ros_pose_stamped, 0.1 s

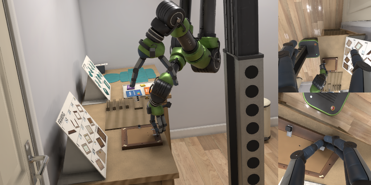R 329 101 843, -3 -1 -100, -49 87 1, 3, tips 0 -12 145, 12 7 145, -12 11 146. L 358 497 1192, 2 2 -100, 99 -14 2, 126, tips 0 75 145, 12 -74 147, -12 -74 147. Base. Camera 447 1669 1502, -3 -96 -28, -99 6 -11
right_pose: {position: {x: 0.3289, y: 0.1013, z: 0.8433}, orientation: {x: 0.253, y: -0.967, z: -0.001, w: 0.017}}
right_gripper: {position: 0.0034}
right_thumb: {thumb_x: 0.0000, thumb_y: -0.0116, thumb_z: 0.1446}
right_index: {index_x: 0.0115, index_y: 0.0067, index_z: 0.1449}
right_middle: {middle_x: -0.0115, middle_y: 0.0113, middle_z: 0.1460}
left_pose: {position: {x: 0.3581, y: 0.4972, z: 1.1917}, orientation: {x: -0.755, y: -0.656, z: -0.014, w: 0.000}}
left_gripper: {position: 0.1261}
left_thumb: {thumb_x: 0.0000, thumb_y: 0.0752, thumb_z: 0.1454}
left_index: {index_x: 0.0115, index_y: -0.0741, index_z: 0.1465}
left_middle: {middle_x: -0.0115, middle_y: -0.0741, middle_z: 0.1465}
base: {forward: 0.0000, left: 0.0000, turn_left: 0.000}

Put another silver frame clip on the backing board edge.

right_pose: {position: {x: 0.3301, y: 0.1013, z: 0.8426}, orientation: {x: 0.253, y: -0.967, z: -0.001, w: 0.017}}
right_gripper: {position: 0.0000}
right_thumb: {thumb_x: 0.0000, thumb_y: -0.0089, thumb_z: 0.1436}
right_index: {index_x: 0.0115, index_y: 0.0066, index_z: 0.1449}
right_middle: {middle_x: -0.0115, middle_y: 0.0068, middle_z: 0.1444}
left_pose: {position: {x: 0.3582, y: 0.4971, z: 1.1917}, orientation: {x: -0.755, y: -0.656, z: -0.013, w: 0.000}}
base: {forward: 0.0000, left: 0.0001, turn_left: 0.000}
